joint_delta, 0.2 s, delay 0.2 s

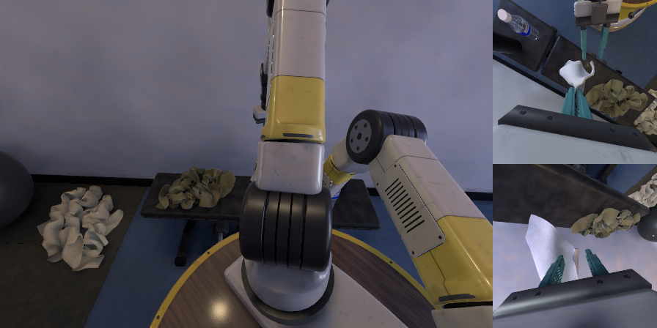R joints -49 87 5 93 -28 -49 -8, 379 470 658, 14 86 -49, -99 15 0, 49. L joints 35 40 -15 99 6 35 13, 462 542 817, 1 0 -100, -89 45 -1, 5. Camera -82 64 1404, 47 52 -71, 74 -67 0

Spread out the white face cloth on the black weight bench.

R485545514406497545517500 L500500500500500500501495
